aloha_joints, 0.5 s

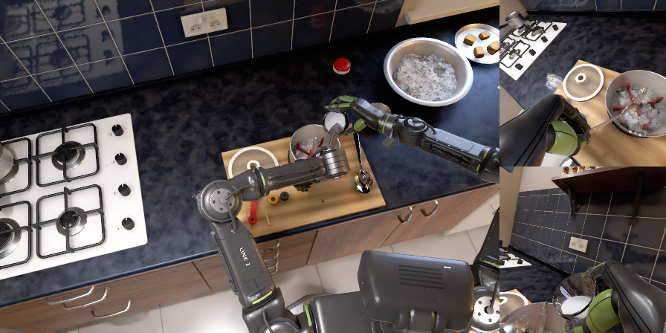R joints 103 40 -113 86 25 7 100, 625 -49 188, 22 68 -70, 74 36 57, 69, tips 16 8 125, 21 96 127, 4 87 126, -13 87 122, -27 90 108. L joints 115 21 -104 104 92 -93 150, 466 55 155, 7 -32 -94, -40 -88 27, 0, tips 15 -41 124, 20 -54 125, 4 -54 125, -12 -49 122, -28 -51 109. Torso joints 384. Base. Camera -34 249 1263, 45 -2 -89, -12 -99 -4
[2.008, 0.360, -1.813, 1.808, 1.602, -1.621, 2.618, 0.00, 0.015, -0.041, 0.124, 0.020, -0.054, 0.125, 0.004, -0.054, 0.125, -0.012, -0.049, 0.122, -0.028, -0.051, 0.109, 1.791, 0.694, -1.980, 1.509, 0.429, 0.130, 1.749, 0.72, 0.016, 0.008, 0.125, 0.021, 0.096, 0.127, 0.004, 0.087, 0.126, -0.013, 0.087, 0.122, -0.027, 0.090, 0.108, 0.384, 0.000, 0.000, 0.000]

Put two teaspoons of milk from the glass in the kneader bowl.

[2.043, 0.258, -1.858, 1.784, 1.576, -1.701, 2.618, 0.00, 0.016, -0.054, 0.119, 0.021, -0.044, 0.122, 0.004, -0.049, 0.123, -0.012, -0.049, 0.122, -0.028, -0.051, 0.109, 1.795, 0.694, -1.982, 1.510, 0.430, 0.130, 1.751, 0.56, 0.016, 0.034, 0.122, 0.021, 0.091, 0.128, 0.005, 0.074, 0.123, -0.013, 0.086, 0.122, -0.027, 0.091, 0.108, 0.384, 0.000, 0.000, 0.000]
